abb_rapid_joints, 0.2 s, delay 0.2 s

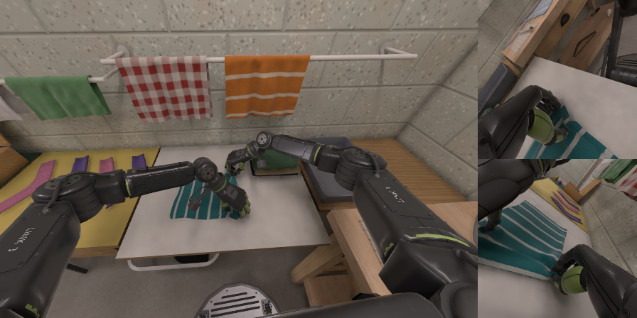R joints 72 26 -90 63 115 -47 -58, 568 -57 28, 2 10 -99, 20 97 10, 0, tips 17 44 123, 21 58 126, 4 58 126, -12 52 121, -28 53 109. L joints 73 21 -96 91 99 -55 -56, 391 -30 18, 9 4 -100, 47 88 8, 42, tips 15 -19 125, 21 -76 126, 4 -76 125, -13 -74 122, -27 -77 110. Torso joints 436. Base. Head -8 45. Camera 104 -12 588, 70 -10 -71, -14 -99 0
T_ROB_R: MoveAbsJ [72.4,26.2,-89.6,63.3,115.4,-47.0,-58.2], vmax, fine, tool0;
T_ROB_R: g_MoveTo 0.0;
T_ROB_R: Set_thumb [16.6,43.7,122.5];
T_ROB_R: Set_index [21.3,58.4,125.8];
T_ROB_R: Set_middle [4.0,57.9,125.5];
T_ROB_R: Set_ring [-12.2,51.5,121.4];
T_ROB_R: Set_little [-27.6,53.5,109.5];
T_ROB_L: MoveAbsJ [73.4,21.0,-96.1,91.4,98.7,-55.3,-56.4], vmax, fine, tool0;
T_ROB_L: g_MoveTo 41.8;
T_ROB_L: Set_thumb [14.7,-18.9,124.5];
T_ROB_L: Set_index [20.8,-75.6,125.6];
T_ROB_L: Set_middle [3.9,-75.9,125.2];
T_ROB_L: Set_ring [-12.9,-74.4,121.5];
T_ROB_L: Set_little [-27.3,-76.7,109.6];
Set_torso [436.2];
Set_base [0.0,0.0,0.0];
Set_head [-8.0,45.0];

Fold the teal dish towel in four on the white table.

T_ROB_R: Set_thumb [17.1,56.8,117.1];
T_ROB_R: Set_index [20.5,47.2,121.3];
T_ROB_R: Set_middle [4.4,51.5,122.7];
T_ROB_R: Set_little [-27.7,53.4,109.5];
T_ROB_L: MoveAbsJ [71.6,22.0,-94.8,90.5,100.9,-54.9,-59.9], vmax, fine, tool0;
T_ROB_L: g_MoveTo 42.2;
T_ROB_L: Set_thumb [14.7,-20.9,124.5];
T_ROB_L: Set_index [21.1,-76.8,125.2];
T_ROB_L: Set_middle [3.9,-77.4,125.1];
T_ROB_L: Set_ring [-12.9,-71.4,121.5];
T_ROB_L: Set_little [-27.3,-72.7,109.6];
Set_head [-8.1,45.0];
